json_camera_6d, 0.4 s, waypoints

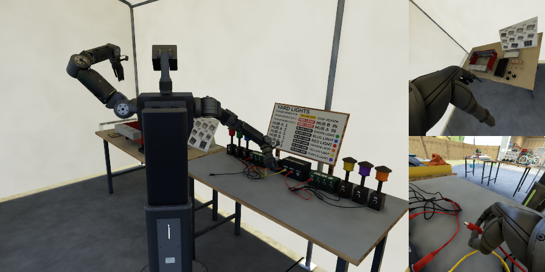R 446 208 1680, 52 86 -1, -44 25 -86, 3, tips 14 26 90, 15 47 91, 6 37 55, -9 35 49, -18 34 45. L -530 -359 1736, 0 96 28, 8 28 -96, 81, tips 13 10 103, 18 -89 104, 3 -90 105, -11 -90 102, -24 -88 86. Base. Camera 1570, 0 -96 -28
{"right": {"position": [0.446, 0.208, 1.680], "rotation": [0.733, -0.449, -0.510, -0.443, 0.255, -0.860], "gripper": 0.003, "thumb": [0.014, 0.026, 0.090], "index": [0.015, 0.047, 0.091], "middle": [0.006, 0.037, 0.055], "ring": [-0.009, 0.035, 0.049], "little": [-0.018, 0.034, 0.045]}, "left": {"position": [-0.530, -0.359, 1.736], "rotation": [0.997, -0.025, 0.079, 0.083, 0.279, -0.957], "gripper": 0.081, "thumb": [0.013, 0.010, 0.103], "index": [0.018, -0.089, 0.104], "middle": [0.003, -0.090, 0.105], "ring": [-0.011, -0.090, 0.102], "little": [-0.024, -0.088, 0.086]}, "base": [0.000, 0.000, 0.000]}

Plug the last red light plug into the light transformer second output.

{"right": {"position": [0.455, 0.212, 1.672], "rotation": [0.730, -0.446, -0.518, -0.454, 0.250, -0.855], "gripper": 0.000, "thumb": [0.015, 0.030, 0.088], "index": [0.016, 0.044, 0.090], "middle": [0.006, 0.037, 0.055], "ring": [-0.009, 0.035, 0.049], "little": [-0.017, 0.034, 0.044]}, "left": {"position": [-0.530, -0.359, 1.736], "rotation": [0.997, -0.025, 0.079, 0.083, 0.278, -0.957], "gripper": 0.081, "thumb": [0.013, 0.010, 0.103], "index": [0.018, -0.089, 0.104], "middle": [0.003, -0.090, 0.105], "ring": [-0.011, -0.090, 0.102], "little": [-0.024, -0.088, 0.086]}, "base": [0.000, 0.000, 0.000]}
